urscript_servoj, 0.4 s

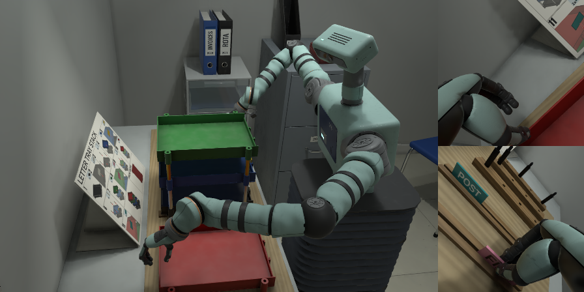R joints 29 107 -50 128 51 -35 75, 408 -391 40, 0 0 -100, 100 7 0, 0, tips 13 31 104, 18 42 105, 4 42 105. L joints 76 68 -69 73 87 -58 50, 663 369 93, 0 0 -100, -100 -6 0, 29, tips 12 -18 104, 18 -60 105, 4 -60 105. Torso joints 215. Base. Camera 564 1072 888, -7 -85 -53, -100 6 3
servoj([0.4981, 1.8718, -0.8700, 2.2378, 0.8971, -0.6109, 1.3160]) # right
rq_move(255) # right
set_thumb([0.013, 0.031, 0.104]) # right
set_index([0.018, 0.042, 0.105]) # right
set_middle([0.004, 0.042, 0.105]) # right
servoj([1.3225, 1.1833, -1.2003, 1.2826, 1.5114, -1.0094, 0.8653]) # left
rq_move(165) # left
set_thumb([0.012, -0.018, 0.104]) # left
set_index([0.018, -0.060, 0.105]) # left
set_middle([0.004, -0.060, 0.105]) # left
set_torso([0.215])
set_base([0.000, 0.000, 0.0000])

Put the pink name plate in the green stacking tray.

servoj([0.5118, 1.9041, -0.8615, 2.2547, 0.9422, -0.6080, 1.2969]) # right
set_thumb([0.014, 0.042, 0.101]) # right
set_index([0.017, 0.033, 0.102]) # right
set_middle([0.004, 0.039, 0.104]) # right
set_middle([0.004, -0.059, 0.105]) # left
